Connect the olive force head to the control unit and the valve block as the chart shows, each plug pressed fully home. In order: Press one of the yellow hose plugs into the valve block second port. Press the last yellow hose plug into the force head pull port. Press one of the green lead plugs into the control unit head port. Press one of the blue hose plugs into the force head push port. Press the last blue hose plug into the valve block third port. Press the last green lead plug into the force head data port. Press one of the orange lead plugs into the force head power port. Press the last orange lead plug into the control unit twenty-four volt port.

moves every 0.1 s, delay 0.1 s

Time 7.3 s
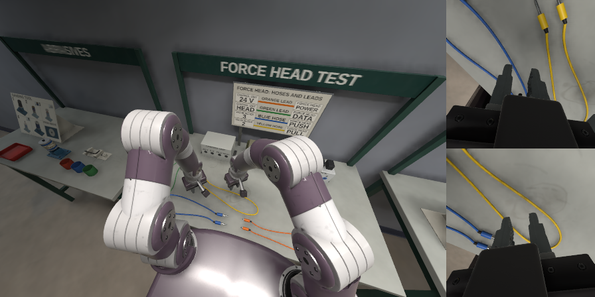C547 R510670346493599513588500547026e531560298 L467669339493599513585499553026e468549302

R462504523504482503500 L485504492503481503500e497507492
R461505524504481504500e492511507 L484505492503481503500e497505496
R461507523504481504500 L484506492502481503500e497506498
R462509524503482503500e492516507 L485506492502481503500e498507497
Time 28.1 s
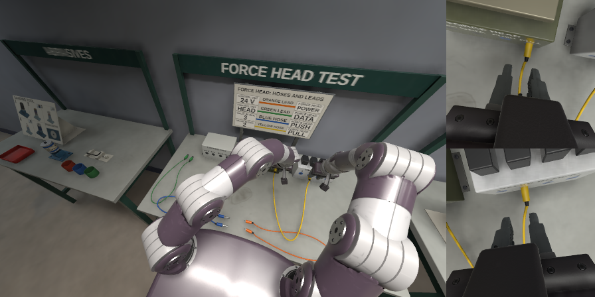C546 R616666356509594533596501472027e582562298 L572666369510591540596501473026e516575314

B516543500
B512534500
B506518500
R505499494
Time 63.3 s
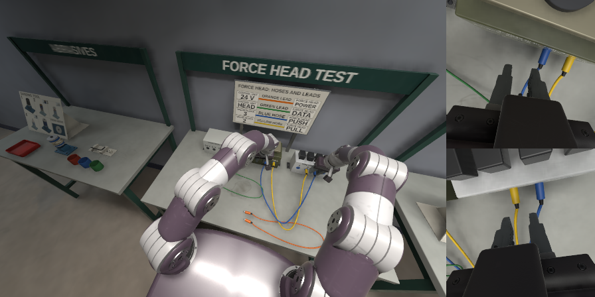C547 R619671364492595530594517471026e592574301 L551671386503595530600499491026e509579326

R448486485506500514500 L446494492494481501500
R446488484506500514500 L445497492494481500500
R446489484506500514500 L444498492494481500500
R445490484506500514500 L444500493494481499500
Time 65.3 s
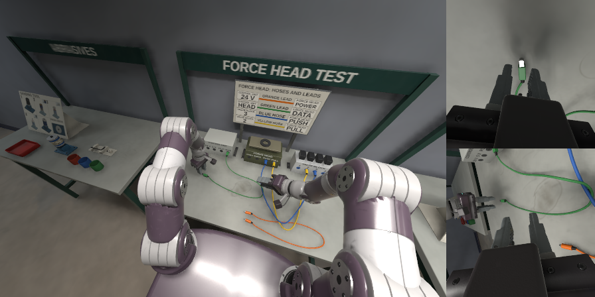C547 R545660343442562553563575481026e569561285 L470686378500600500560500580026e467573336

hold
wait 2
L501499498
hold
L501499499
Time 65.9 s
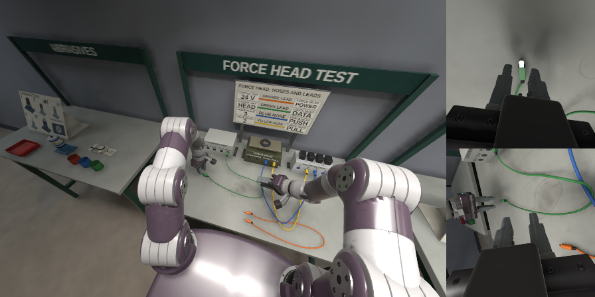C547 R545660343442562553563575481026e569561285 L471686378500600500560500580026e467573336

hold
hold
L498504500500493500500
L495510501500487500500
L494512502501484500500
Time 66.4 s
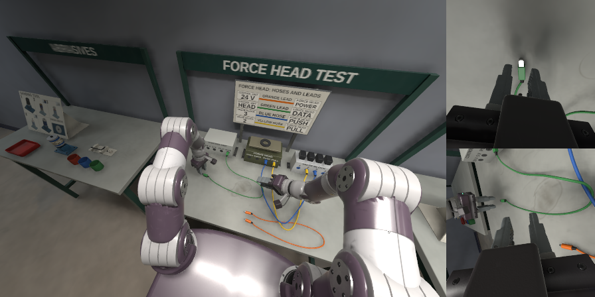C547 R545660343442562553563575481026e569561285 L470688378500600500554500584026e467575337

L495512502501485500500
L497513501500491500500
L499514499500497500500
L501511499
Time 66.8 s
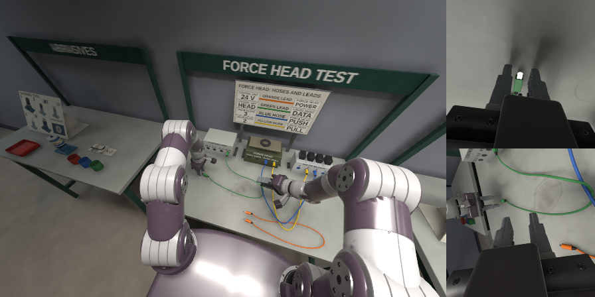C547 R545660343442562553563575481026e569561285 L468694379500600500539500592026e466579340

L501507499
L500504499
hold
L500500499
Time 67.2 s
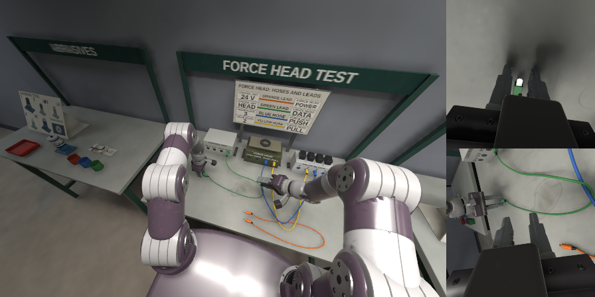C547 R545660343442562553563575481026e569561285 L468697379500600500539500592026e466581340

hold
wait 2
L500499499500500500473
hold
hold
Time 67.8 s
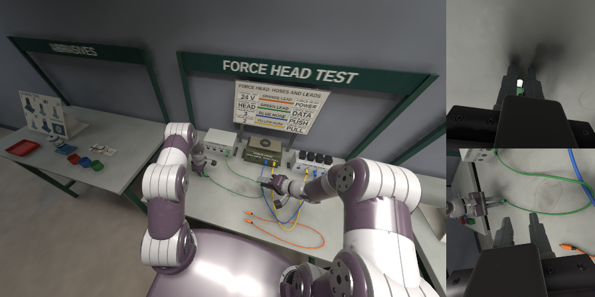C547 R545660343442562553563575481026e569561285 L468697379500600500540500592007e466581340

hold
R495500500 L501495499501501500500
R486500502 L502489499502504499500
R476502504 L504483498503508497500
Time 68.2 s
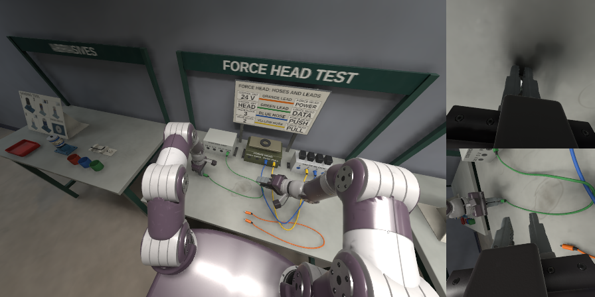C547 R543660344442562553563575481026e567561285 L469695379500600501542499591007e466579339

R467504506499500500500 L508479498504512495500
R465505508499501501500 L512478497504515493500
R471506508 L515480496504516492500
R483505505 L517482495503516491500
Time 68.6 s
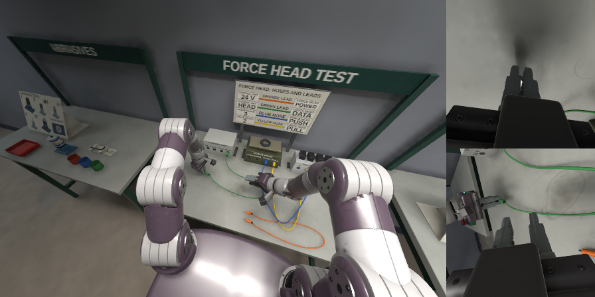C547 R530663348443562553563575480026e560564288 L474687378510599507559489580007e466572335

R493502502500500500500 L520483494503516491500
L522484493502517491500
L522486492502517491500
L522487492501516491500
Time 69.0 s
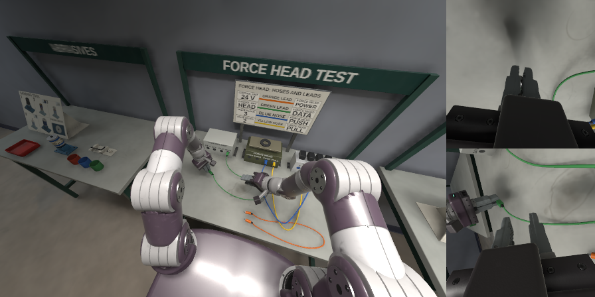C547 R528663348443563553563575480026e559564289 L482680376524597506574478563007e466568331

L522488492501516491500
L523488492501517491500
L524489492501517491500
L524490491502517491500
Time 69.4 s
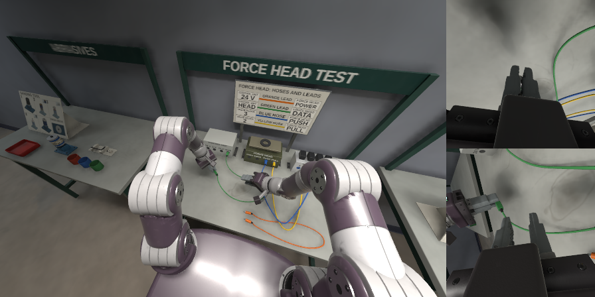C547 R528663349443562553563575480026e559564289 L491676373536593501584467544007e467568329

L524490491502517492500
L525491491502516492500
L525491491502516492500
L526492490503516491500
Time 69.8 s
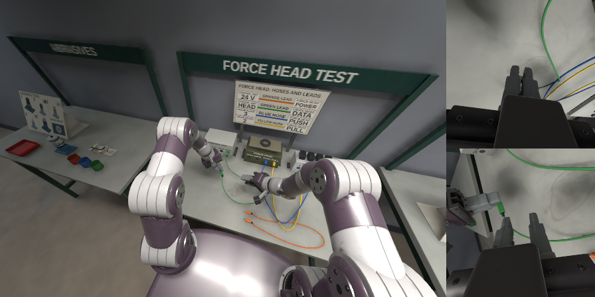C547 R528663349443562553563575480026e559564289 L502672369546589494587456522007e469568328

L527492490504516491500
L527493490504516491500
L527494490504516491500
L528495490505515490500
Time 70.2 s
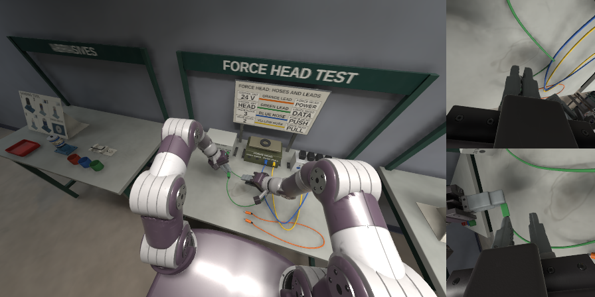C547 R528663349443562553563575480026e559564289 L513670366554583487584445498007e473569328

L529496489505514490500
L526499490505512491500
L522502491503509492500
L514503495502505495500
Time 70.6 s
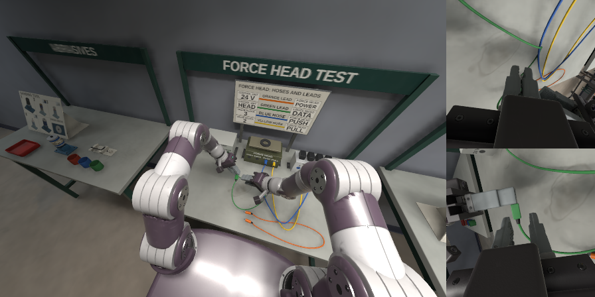C547 R528663349443562553563575480026e558564289 L524669362562576482574436480007e477572329

L506502497
hold
L500498499500500499500
hold
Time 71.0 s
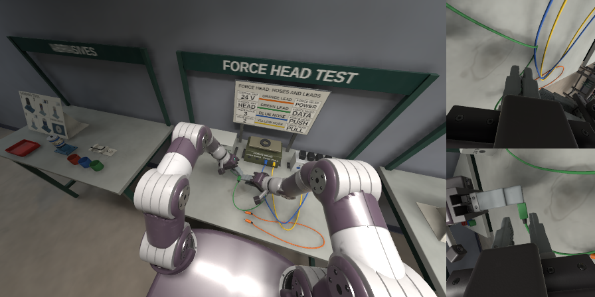C547 R528663348443562553563575480026e558564289 L526670361563575481572434478007e477573329

hold
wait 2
R501499498
hold
hold
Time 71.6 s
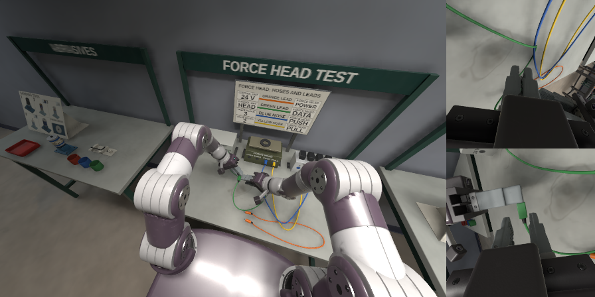C547 R528663348443562553563575480026e559564289 L526670361563575481572434478007e477573329

hold
R492508503501500499500
R486516507501500498500
R485516509
R489511508501500499500
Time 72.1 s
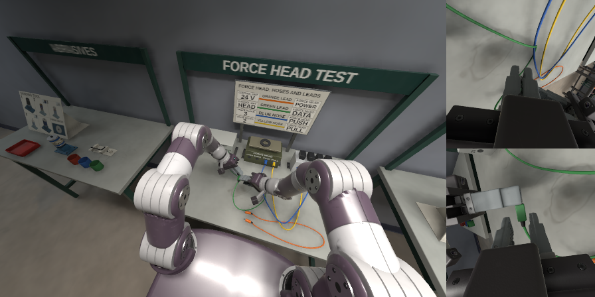C547 R524668351443563553564574480026e556569292 L526670361563575481572434478007e477573329

R493508505
R495505503
hold
hold
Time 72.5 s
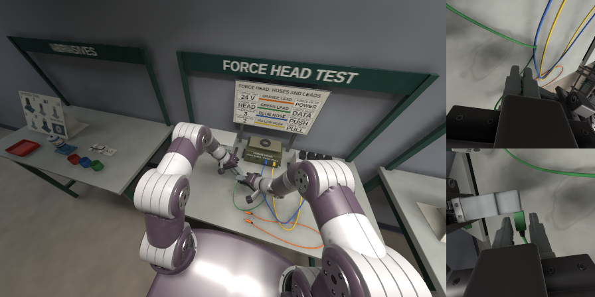C547 R521671353444563554565574481026e554571294 L526670361563575481572434478007e477573329

hold
R500500499500500500474
hold
hold
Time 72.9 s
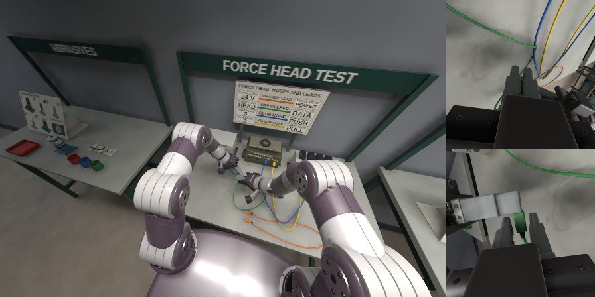C547 R521671353444563554564574481014e554571294 L526670361563575481572434478007e477573329

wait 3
L500500499500500500519
hold
L500499499
hold
